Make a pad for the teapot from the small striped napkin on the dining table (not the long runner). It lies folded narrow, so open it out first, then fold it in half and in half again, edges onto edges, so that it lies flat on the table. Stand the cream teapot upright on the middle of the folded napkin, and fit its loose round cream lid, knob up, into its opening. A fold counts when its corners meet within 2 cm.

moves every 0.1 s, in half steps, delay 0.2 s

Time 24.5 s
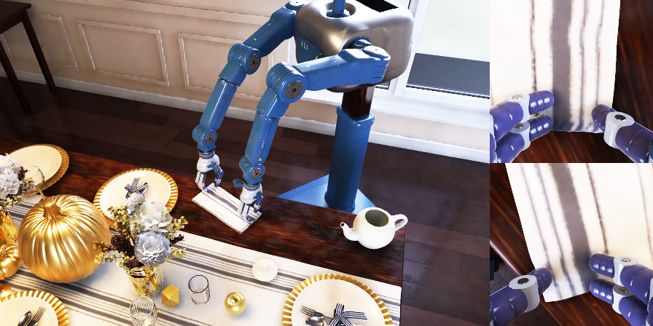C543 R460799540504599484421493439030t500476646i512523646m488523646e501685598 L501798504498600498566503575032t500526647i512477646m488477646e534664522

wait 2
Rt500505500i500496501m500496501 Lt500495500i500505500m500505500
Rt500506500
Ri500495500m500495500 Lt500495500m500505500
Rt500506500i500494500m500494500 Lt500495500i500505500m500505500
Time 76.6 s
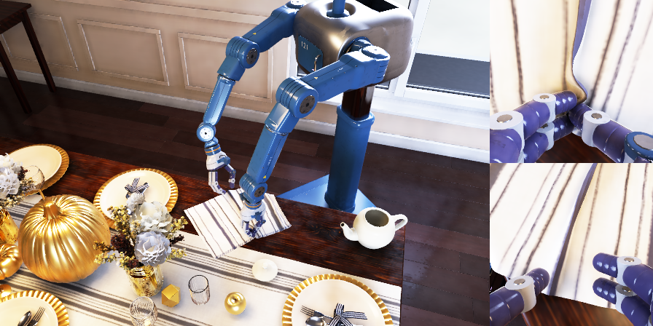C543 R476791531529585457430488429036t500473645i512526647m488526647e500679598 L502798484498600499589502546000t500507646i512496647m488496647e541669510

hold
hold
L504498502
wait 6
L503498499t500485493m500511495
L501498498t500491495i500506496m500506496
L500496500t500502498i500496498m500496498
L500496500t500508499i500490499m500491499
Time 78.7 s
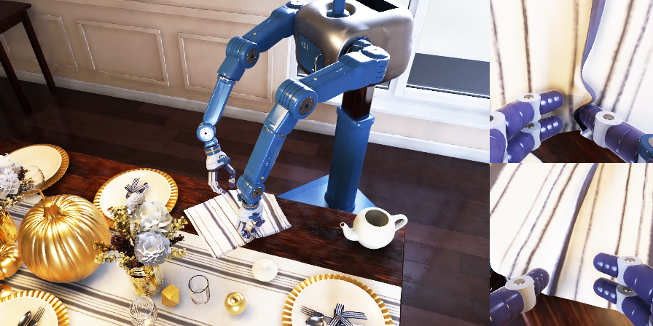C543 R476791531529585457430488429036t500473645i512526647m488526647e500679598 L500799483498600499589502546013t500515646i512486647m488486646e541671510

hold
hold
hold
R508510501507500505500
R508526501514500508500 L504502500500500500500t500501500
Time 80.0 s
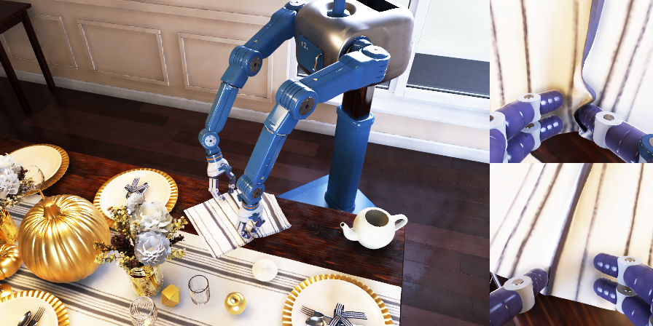C543 R476798530524590465431491429037t500472645i512526647m488526646e502688598 L500799483498600500589502546012t500515645i512486647m488486646e541671510

Rt500508499i500494499m500494499
hold
Lt500502501
Rt500501500i500498500
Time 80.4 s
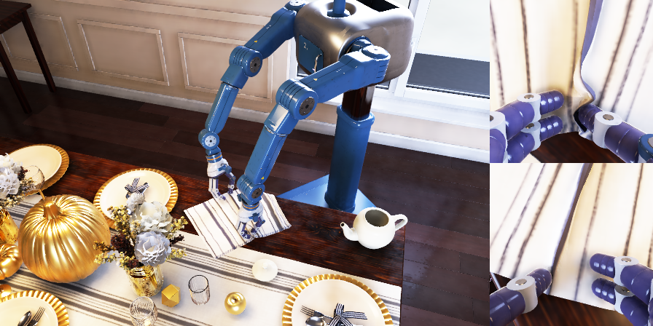C543 R475799530523590464431490429026t500479644i512521646m488523646e502689598 L500799483498600500589502546012t500515645i512486647m488486646e541671510

hold
Rt500499501m500498501
Lt500496501i500505500m500504500
R520500513499500497500t500504499i500497499m500495499
R520500513t500509497i500493498m500491498 Lt500495500i500505500m500504500
R519498513498500499500t500511496i500492498m500490497 Lt500494500i500506500m500505500
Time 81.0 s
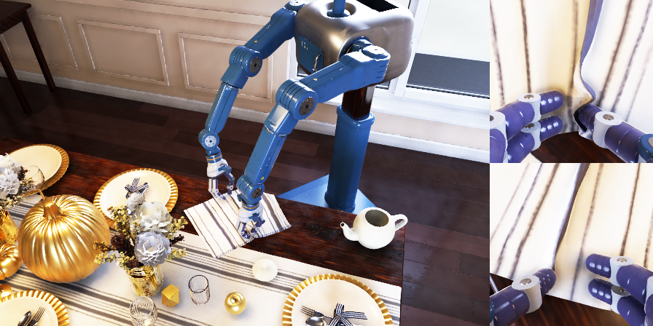C543 R475799530523590464431489429024t500479645i512520646m488521646e502688598 L500799483498600500589501546010t500514646i512487647m488487646e541671510

R517498510496500500500i500493498m500491498 Lt500495500i500505500
R518496508496498500500t500505499i500495499m500493499 Lt500495500i500506500m500505500
R518496508496498500500t500503500i500496500m500495500 Lt500495500i500506499m500505500
R516496507495498502500t500503500i500497500m500495500 Lt500495500i500506499m500505500
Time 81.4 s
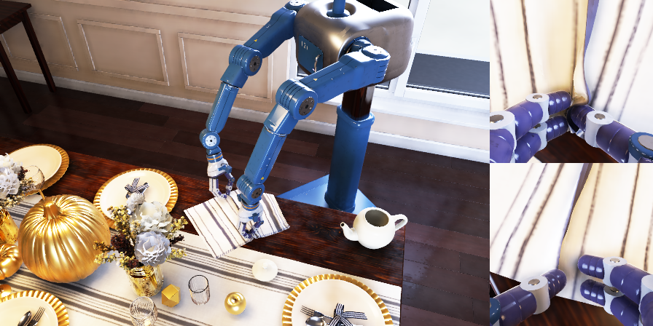C543 R475799530521590462430487429006t500489641i512512644m488513644e502687597 L500799483498600500589501546000t500507645i512493647m488492647e541671510

R516496507494500504500t500503500i500497500 Lt500500499i500506499m500506500
R515496506495500502500t500503500i500496500m500494499 Lt500500499m500507499
R514496504496498500500t500503500m500494499 Lt500493497i500507497m500506497
Rt500503500i500497500m500494499 Lt500487494i500509495m500508495
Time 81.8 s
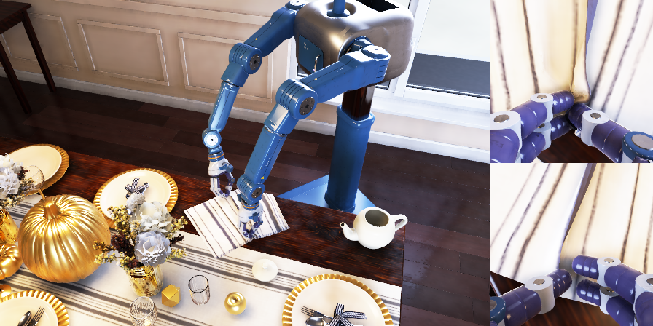C543 R476799530518590459431482430000t500493641i512508644m488510644e502684597 L500799483498600499589502546000t500508646i512496648m488495648e541671510

Rt500503499i500497499m500494499 Lt500483492i500512494m500511494
R515496506t500503499i500497499m500494499 Li500512494
Rt500503499i500496499m500495499
hold
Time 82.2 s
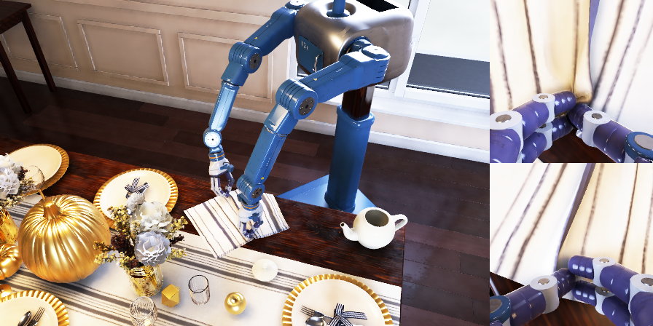C543 R476799530518589459432482429000t500495641i512505644m488506644e502684597 L500799483498600500589502546000t500506646i512496647m488494647e541671510

Rt500503499m500495499
hold
Rt500503499i500496499m500495499
Rm500495499
Rt500504499
Rm500494499
R511492505498500499500i500496498m500494498 L504498500
Rt500504498i500495498
Rt500505498m500494498
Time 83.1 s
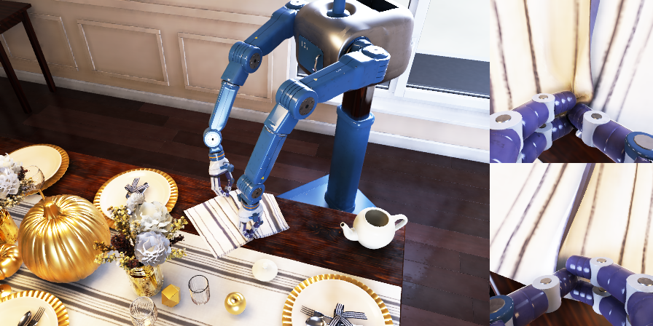C543 R475799531518589459431482430000t500496642i512504644m488505644e502683597 L500799483498600500589502546000t500506646i512496647m488494647e541671510

Lm500511495
R511494505
Ri500495498
hold
Rm500495498
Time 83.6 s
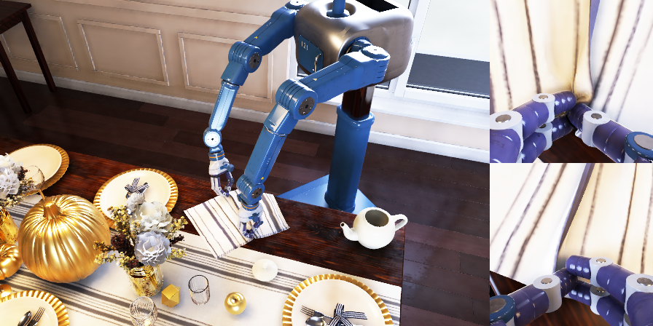C543 R475799530518589459431482430000t500496642i512504644m488504644e502683597 L500799483498600500589502546000t500506646i512496647m488494647e541671510

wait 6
R511484505497504492500 L504484502
R511476505497510488500t500497500i500502500m500502500 L503470503
R511474505495518487500t500485503i500514502m500514502 L503464503t500485493
R510476507495524487500t500479503i500520502m500520502 L503466503
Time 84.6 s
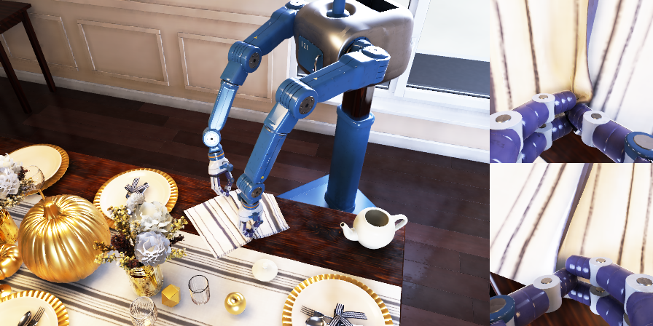C543 R475797530520588457427485433000t500495642i512505645m488505645e502682597 L499795483498600500589502546000t500506646i512496647m488494647e541668510

R510480507493526486500t500480503i500520502m500520502 L503470503
R511486505492524488500 L503474503
R511492505494516493500i500506500 L503484503
R509492504497506497500
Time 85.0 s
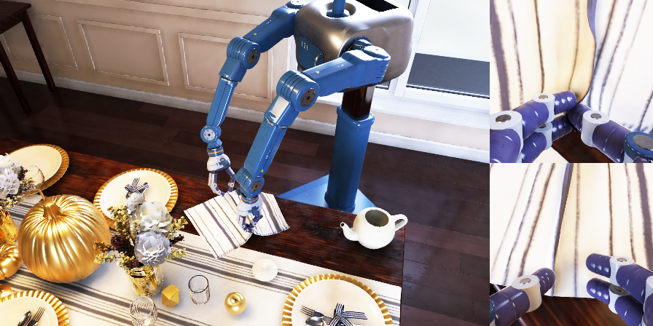C543 R475794531520585451416489447032t500475645i512524647m488524647e501679598 L499790484498600500589502546000t500506646i512496647m488494647e541662510

hold
L506498501
hold
hold
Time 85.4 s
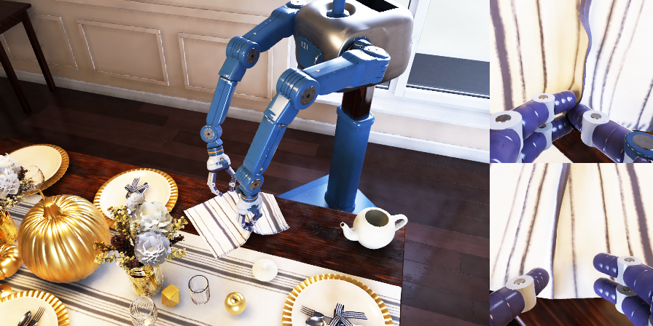C543 R475794531520585450414490449036t500473646i512526646m488526647e500679598 L499789484498600500589502546000t500506646i512496647m488494647e541662510

hold
hold
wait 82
R518498504503496493500t500497500i500503500m500503500
R523504503508496486500t500496500i500504500m500504500
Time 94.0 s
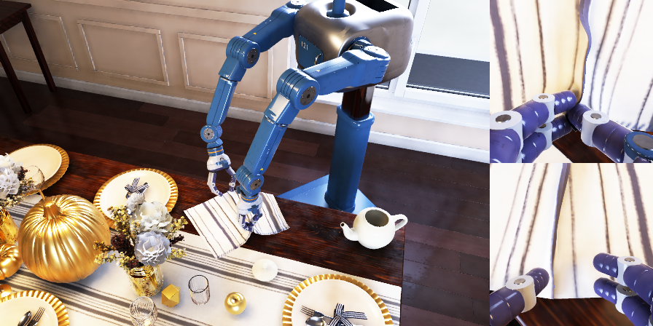C543 R475794531520585450414490449036t500473646i512526646m488526647e500679598 L499790484498600500589502546000t500506646i512496647m488494647e542662510

R519510506510498487500i500504500
R513508506
R511502505
R511496505
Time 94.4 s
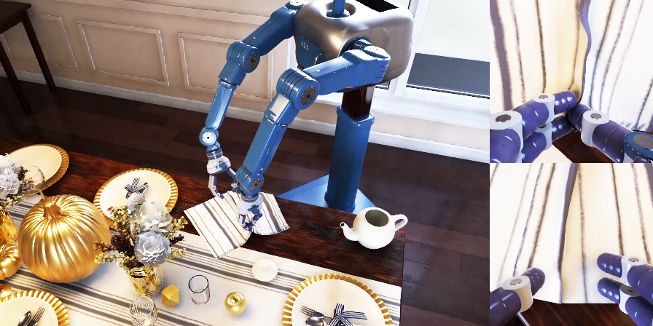C543 R477798531527586456415500448043t500469646i512530647m488530647e500685599 L499790484498600500589502546000t500506646i512496647m488494647e542662510

R507494503
R504494502
R502494501
R506496501497498503500m500503501
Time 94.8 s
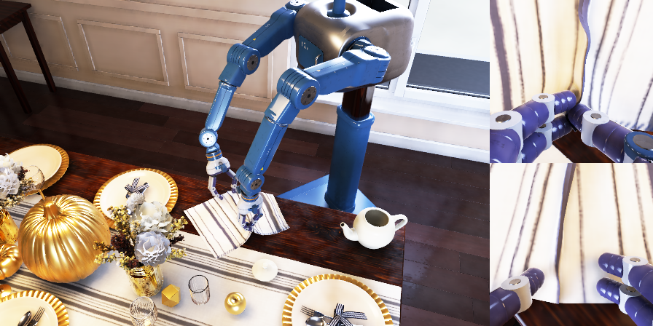C543 R475798530526586456415499448043t500469646i512530647m488528646e500687599 L499789484498600500589502546000t500506646i512496647m488494647e542662510

R510498502491498509500m500504501
R515498505491500511500m500506501
R515498506492500508500
Rm500506501
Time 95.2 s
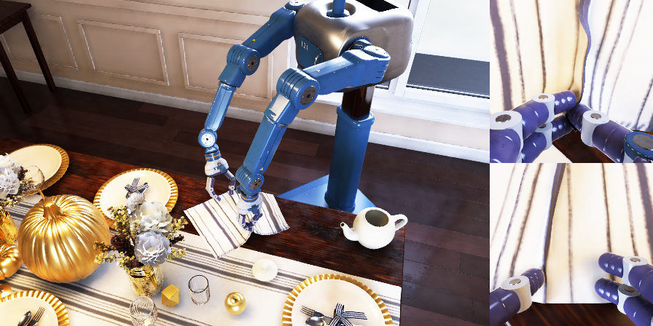C543 R474798529521586453415492448043t500469646i512530647m488528646e500686599 L499789484498600500589502546000t500506646i512496647m488494647e541662510

hold
hold
Rm500502501
hold
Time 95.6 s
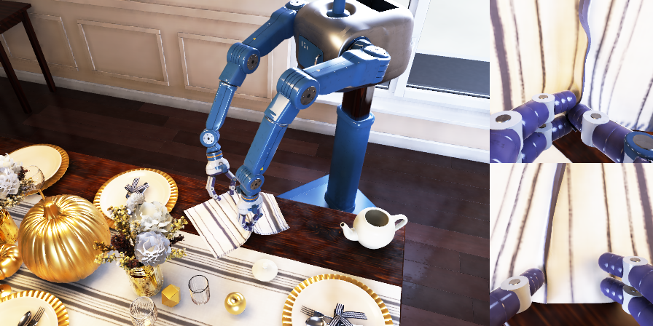C543 R474798529520585452415491448045t500469646i512530647m488532647e500686599 L499789484498600500589502546000t500506646i512496647m488494647e541662510

hold
Rm500501501
hold
hold
R514496504
Rm500501500
hold
hold
Rm500500501
Rm500499500
Rt500500499
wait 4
Rt500501501
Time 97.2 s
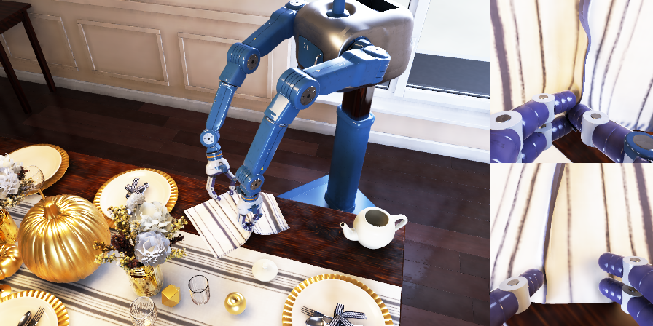C543 R474798529520585452415491448044t500469645i512530647m488531647e500685599 L499789484498600500589502546000t500506646i512496647m488494647e541662510

Ri500499500m500499500
Rt500504500i500496500m500496500
Rt500506499i500494499m500494499
Rt500504499i500496499m500495499
hold
Ri500499500m500496500
Rt500499501i500500501
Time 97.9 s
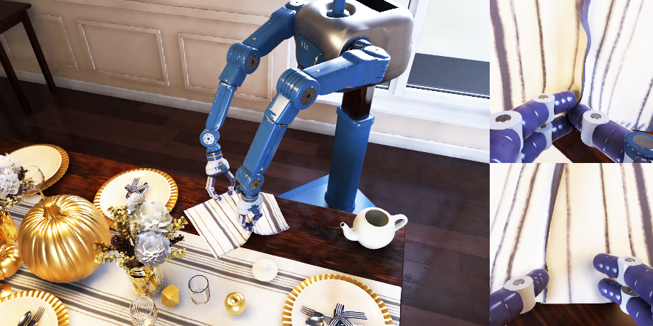C543 R474799529520585452415490448037t500473645i512525646m488529646e500686599 L499789484498600500589502546000t500506646i512496647m488494647e541662510

Rm500497501
Ri500501500m500497500
hold
hold
hold
Rt500499500
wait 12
R516496507498500499500
R518496508497500501500
R520494509
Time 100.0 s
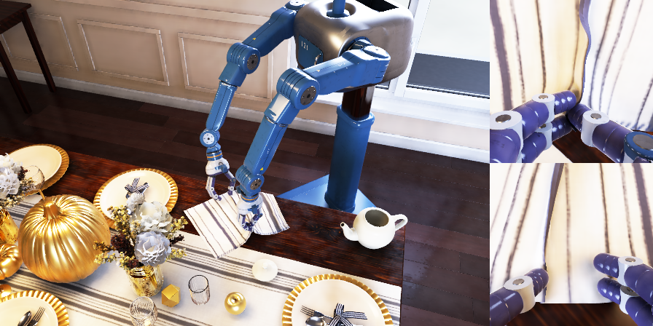C543 R474798529520585452415490448038t500472645i512526646m488529646e500685599 L499789484498600500589502546000t500506646i512496647m488494647e541662510

R522494510
R522496510
R522496510
R524496510
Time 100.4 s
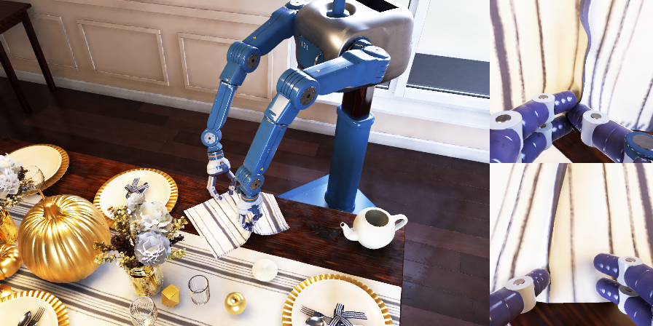C543 R475799530519585452415489448036t500473645i512526646m488528646e501683598 L499789484498600500589502546000t500506646i512496647m488494647e542662510

R522496510
R519496506
hold
hold
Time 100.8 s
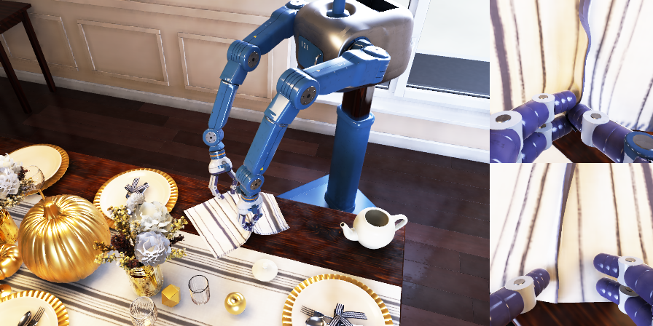C543 R477799531519585452415489448036t500474645i512526646m488528646e501682598 L499789484498600500589502546000t500506646i512496647m488494647e542662510

hold
hold
hold
hold
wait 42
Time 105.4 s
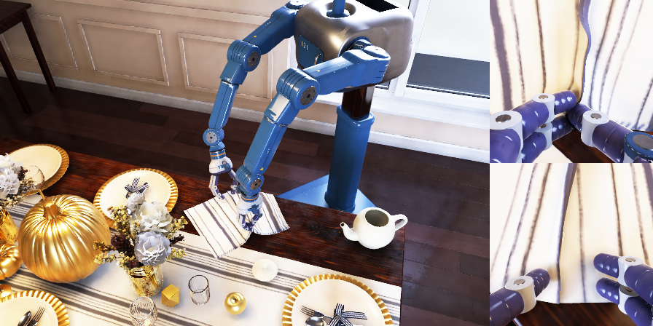C543 R477799531519585452415489448036t500474645i512526646m488528646e501682598 L499789484498600500589502546000t500506646i512496647m488494647e542662510

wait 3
R515492506 L504500500
R510472511 L504506500
R503452519501498498500 L506512501
R488450538505496498500t500496500i500504500m500503500 L506510501
R472462560507498499500 L504508500
R457474577508498501500 L504506500
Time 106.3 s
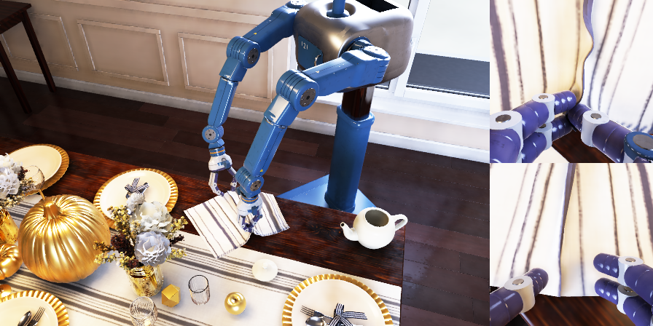C543 R475793533520586453416490447037t500472645i512526646m488527646e500674598 L499792484499600500589501546000t500506646i512496647m488494647e541664510

R451482586510498502500 L506506501
R447484590512500503500 L504504500
R446484592514500504500 L504504500
R449486587511498505500 L506504501
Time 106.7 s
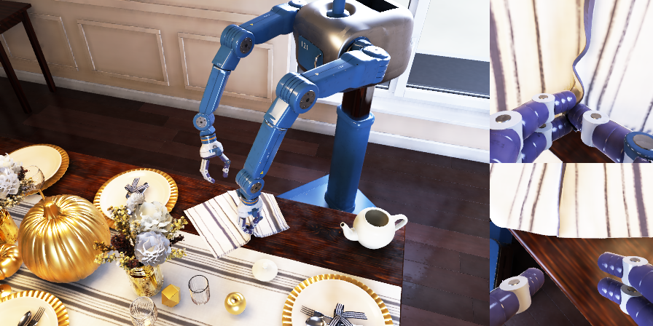C543 R464789550519589460416493446044t500468645i512530646m488530646e493668605 L499794483499600500589501546000t500506646i512496647m488494647e541666510

R455488578511498505500 L506502501
R467490560509500504500 L506502501
R482492536
R497496516502500501500
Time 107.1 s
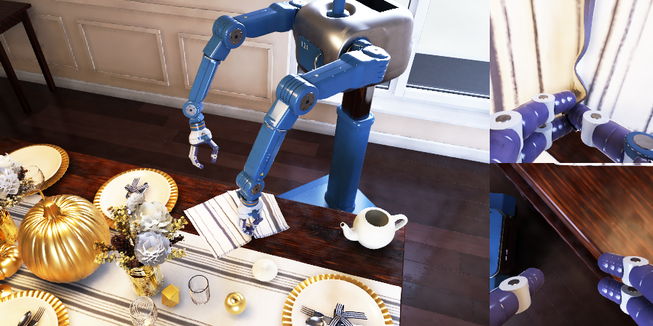C543 R452787567516593467416495445044t500468645i512530646m488530646e487664614 L499795483498600500589502546000t500506646i512496647m488494647e541667510

R504496506 L504498500
hold
hold
hold
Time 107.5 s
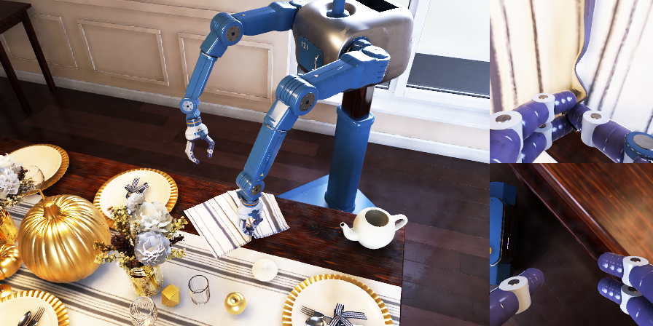C543 R450786571516594469416496445044t500468645i512530646m488530646e486664615 L499795483498600500589502546000t500506646i512496647m488494647e541667510

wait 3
Lt500492495i500505496m500505496
Lt500508499i500491499m500491499
Lt500519500i500482500m500481500
Lt500522501i500478500m500480500
Li500484500
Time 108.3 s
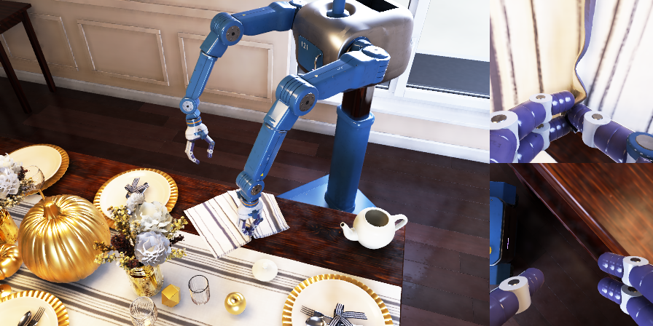C543 R450787571516594469416496445044t500468645i512530646m488530646e486664615 L499795483498600500589502546015t500516645i512486647m488484647e541667510

Lt500507500m500493500
Lm500498500
hold
hold
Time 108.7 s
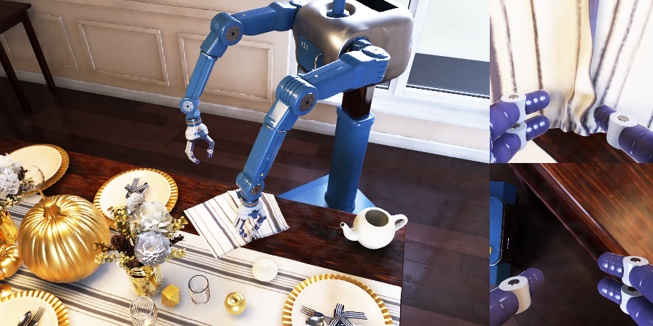C543 R450787571516594469416496445044t500468645i512530646m488530646e486664615 L499795483498600500589502546037t500527646i512474646m488474646e541667510

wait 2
L505494502
L502478505
L499460513
L487462534
L475476557
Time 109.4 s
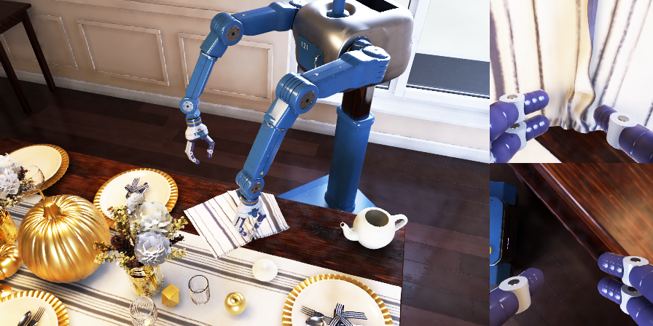C543 R450787571516594469416496445044t500468645i512530646m488530646e486664615 L499790485498600500589502546037t500527646i512474646m488474646e541663511

L464492576
L458500586
L457504588
L459504589
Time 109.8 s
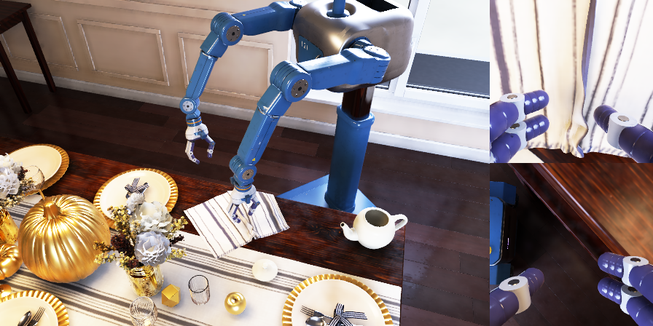C543 R450787571516594469416496445044t500468645i512530646m488530646e486664615 L490789501499600499589502546037t500527646i512474646m488474646e535661521

L460506591
L460506590
L464504582
L465502574
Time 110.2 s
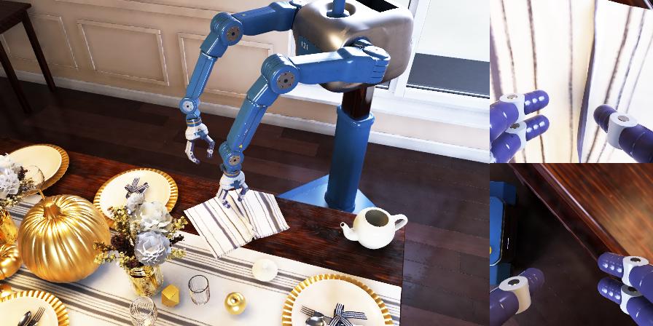C543 R450786571516594469416496445044t500468645i512530646m488530646e486664615 L482790517499600499589501546037t500527646i512474646m488474646e529663536

L478500554
L490498533
L497498516
L501498507
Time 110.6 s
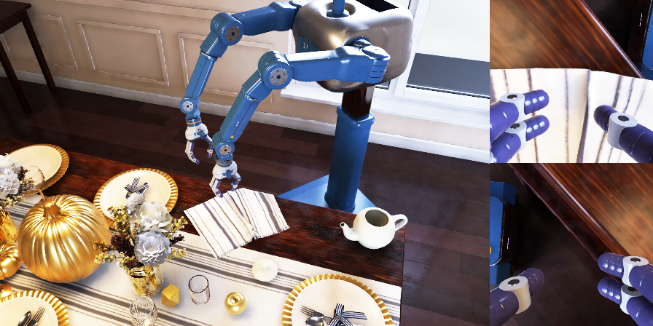C543 R450787571516594469416496445044t500468645i512530646m488530646e486664615 L476791529499600499589502546037t500527646i512474646m488474646e527666544

hold
hold
hold
L507512503
L510528502501500498500
